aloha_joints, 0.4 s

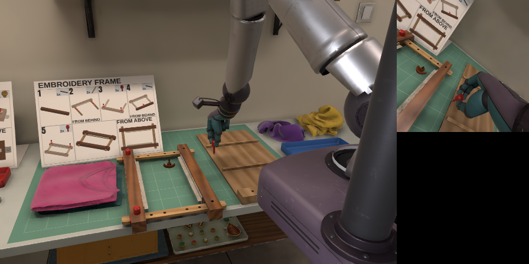R joints -23 49 -21 108 -22 -11 43, 580 42 103, 0 0 -100, 99 -11 0, 9, tips 15 33 123, 24 59 125, 6 55 125, -10 43 56, -22 42 51. Torso joints 770. Base. Camera -244 441 538, 85 -35 -40, -37 -93 2
[-0.395, 0.855, -0.370, 1.879, -0.388, -0.194, 0.752, 0.09, 0.015, 0.033, 0.123, 0.024, 0.059, 0.125, 0.006, 0.055, 0.125, -0.010, 0.043, 0.056, -0.022, 0.042, 0.051, 0.770, 0.000, 0.000, 0.000]

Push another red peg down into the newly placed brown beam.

[-0.367, 0.940, -0.285, 1.620, -0.380, -0.014, 0.764, 0.00, 0.017, 0.047, 0.119, 0.022, 0.048, 0.122, 0.006, 0.050, 0.123, -0.010, 0.043, 0.056, -0.021, 0.041, 0.051, 0.770, 0.000, 0.000, 0.000]
